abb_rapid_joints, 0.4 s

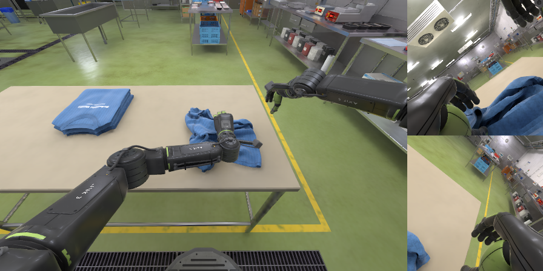R joints 105 47 -114 82 -114 41 -129, 660 -292 945, 18 0 -98, 98 0 18, 51, tips 15 14 124, 21 80 125, 4 80 125, -13 80 122, -28 83 110. L joints 63 -1 -88 75 -14 -75 92, 620 -99 864, 65 0 -76, -76 0 -65, 40, tips 15 -19 124, 21 -74 125, 4 -74 125, -12 -75 122, -28 -77 109. Torso joints 364. Base. Head 0 46. Camera 104 -3 1334, 69 0 -72, 0 -100 0
T_ROB_R: MoveAbsJ [105.0,47.2,-114.1,82.1,-113.6,41.4,-129.5], vmax, fine, tool0;
T_ROB_R: g_MoveTo 51.3;
T_ROB_R: Set_thumb [15.1,13.9,124.1];
T_ROB_R: Set_index [21.3,80.1,125.2];
T_ROB_R: Set_middle [3.9,80.4,125.3];
T_ROB_R: Set_ring [-12.7,80.5,121.9];
T_ROB_R: Set_little [-27.9,83.1,109.5];
T_ROB_L: MoveAbsJ [63.5,-0.5,-88.0,74.7,-14.4,-75.0,92.0], vmax, fine, tool0;
T_ROB_L: g_MoveTo 40.0;
T_ROB_L: Set_thumb [14.8,-19.0,124.4];
T_ROB_L: Set_index [21.0,-74.1,125.4];
T_ROB_L: Set_middle [4.0,-74.1,125.2];
T_ROB_L: Set_ring [-12.2,-74.9,121.6];
T_ROB_L: Set_little [-27.5,-76.8,109.2];
Set_torso [364.0];
Set_base [0.0,0.0,0.0];
Set_head [-0.1,45.9];

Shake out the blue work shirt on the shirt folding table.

T_ROB_R: g_MoveTo 51.6;
T_ROB_R: Set_thumb [15.2,14.2,124.1];
T_ROB_R: Set_index [21.3,79.5,125.3];
T_ROB_R: Set_middle [3.9,80.5,125.3];
T_ROB_R: Set_ring [-12.7,80.1,121.9];
T_ROB_R: Set_little [-27.8,82.8,109.5];
T_ROB_L: MoveAbsJ [63.7,-0.3,-87.9,74.2,-14.3,-74.2,92.0], vmax, fine, tool0;
T_ROB_L: g_MoveTo 37.8;
T_ROB_L: Set_thumb [14.8,-22.1,124.4];
T_ROB_L: Set_index [21.0,-73.0,125.4];
T_ROB_L: Set_ring [-12.2,-68.9,121.6];
T_ROB_L: Set_little [-27.5,-70.8,109.1];
